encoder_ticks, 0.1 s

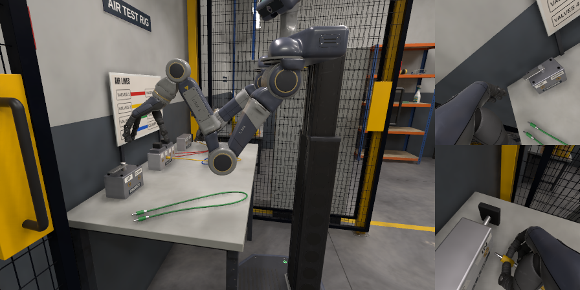R joints 10 53 75 63 -41 -53 35, 501 -599 36, 46 17 -87, -12 -96 -24, 1, tips 18 35 105, 19 56 107, 6 46 62, -10 43 55, -22 43 50. L joints 6 40 2 111 4 -114 -5, 498 236 263, 0 0 -100, -100 0 0, 96, tips 15 12 123, 21 -106 124, 4 -106 125, -13 -107 122, -28 -104 102. Torso joints 620. Base. Camera 210 941 430, 9 -96 -26, -100 -9 0
2165,2649,2902,2763,1577,1442,2446,1,18,35,105,19,56,107,6,46,62,-10,43,55,-22,43,50,2121,2504,2068,3313,2095,745,1990,96,15,12,123,21,-106,124,4,-106,125,-13,-107,122,-28,-104,102,620,0,0,2048

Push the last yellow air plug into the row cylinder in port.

2165,2649,2902,2764,1578,1442,2445,0,18,44,100,21,47,102,6,46,62,-10,44,55,-22,43,50,2121,2504,2068,3313,2095,745,1990,96,15,12,123,21,-106,124,4,-106,125,-13,-107,122,-28,-104,102,620,0,0,2048
